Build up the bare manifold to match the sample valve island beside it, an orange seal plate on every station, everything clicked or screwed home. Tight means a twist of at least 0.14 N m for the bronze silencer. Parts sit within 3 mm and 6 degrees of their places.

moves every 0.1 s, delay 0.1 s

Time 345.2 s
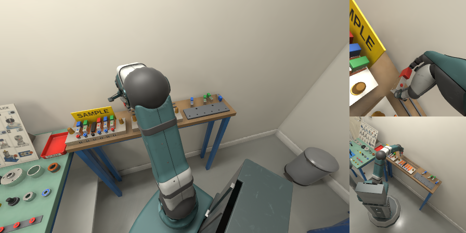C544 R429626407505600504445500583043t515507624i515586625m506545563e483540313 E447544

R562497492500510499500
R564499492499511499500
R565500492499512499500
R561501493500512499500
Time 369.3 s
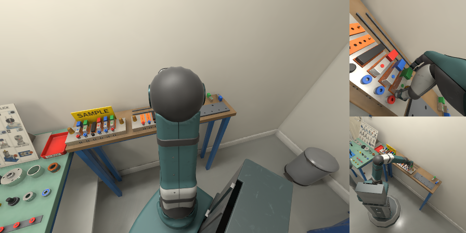C544 R491633405516599505472500596043t514507624i513585625m507545563e499535300 E447544

hold
R501498500t502533495i504470495
R500500500t501511500i502490500
Rt500499500i500501500
R500499500499500500500t500497500i499503500
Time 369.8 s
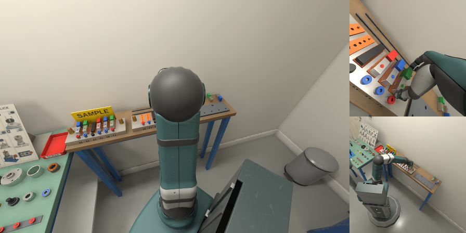C544 R491633405516599505472499596044t514506624i514585625m507545563e499535301 E447544

R500493500t500496500i499505500
R500487500t500492500i500509500m500499505
R500485499t501495500i502507500m500498507
R500487499t501498500i502503500m500498508
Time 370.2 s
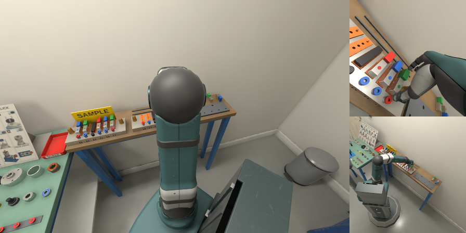C544 R491629405516599505472500596055t514499624i513593625m507544566e499534299 E447544

R500493500t500502500m500500506
Rt500502500m500501504
hold
R500500500
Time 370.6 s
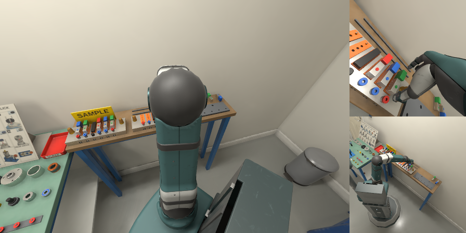C544 R491627405516599504472500596054t515500624i515594625m507543573e499534298 E447544

R501498500m500500501
R504493503
R509489506501501499500
R521493513502501497500
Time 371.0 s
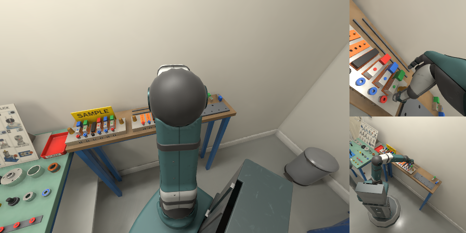C544 R492625406517599505472500596054t515500624i515594625m507543574e500534297 E447544

R533500520503501495500
R545507528503502494500
R554509533503502493500
R558509535503501491500
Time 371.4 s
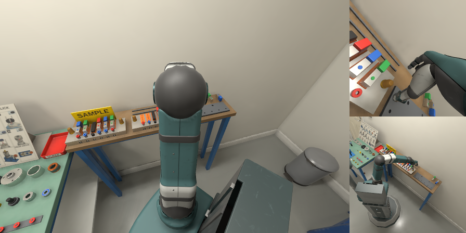C544 R507625415523597508474499597054t515500624i515594625m507543574e501535303 E447544

R559509535503501491500
R560509535503500491500
R560509536503500490500
R560509536503499490500
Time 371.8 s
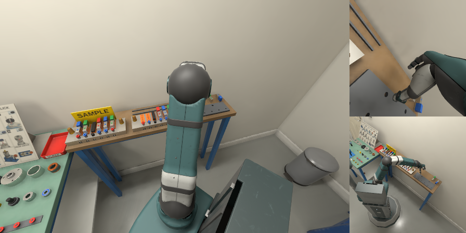C544 R531629430535593510475499597054t515500624i515594625m507543574e507540317 E447544

R559509535503499490500
R555508531502499491500
R548507528502499492500
R536506521502499493500
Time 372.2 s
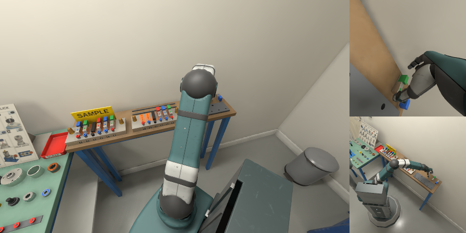C544 R554632444547588513474500596054t515500624i515594625m507543574e515549331 E447544

R525504515501499495500
R514501507501499497500
hold
hold
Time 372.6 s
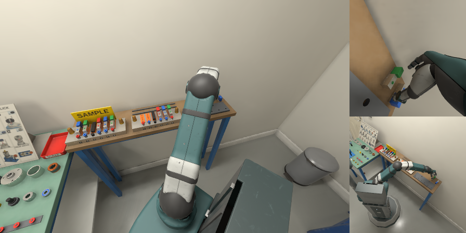C544 R563634449551585514473501596054t515500624i515594625m507543574e520555337 E447544

hold
R499509502
R498517503
R498520503
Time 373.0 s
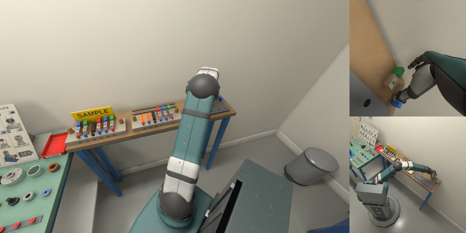C544 R563636450552584515472500596054t515500624i515594625m507543574e520556338 E447544

R499517501
R500510500
hold
hold
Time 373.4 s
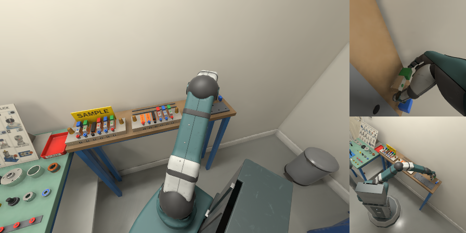C544 R563642450551584515472500596054t515500624i515594625m507543574e520558340 E447544

Rt500505500i500494500
hold
Rt500505500i500494500
Rt500505500i500494500
Rt500505500i500494500
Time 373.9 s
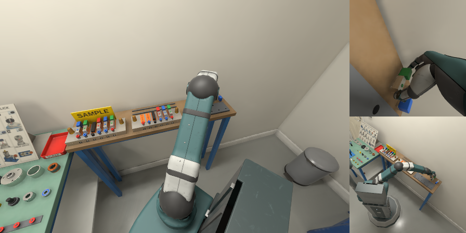C544 R563642450552584515472500596045t515505624i515587625m507543574e520558340 E447544

Rt500502500i500498500
Rt500504500i500496500m500500498
Rm500500497
Rt500505500i500495500m500500497
Rm500500497
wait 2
R501499500501506506500
R502499501501513513500
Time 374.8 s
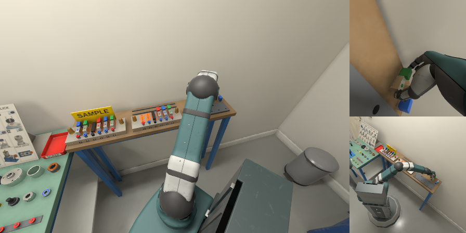C544 R563642450551585515473500596045t515506624i515587625m507544570e520558340 E447544

R503499501501517518500m500500499
R503499501501520519500
R503499501501521520500
R503500501501522519500
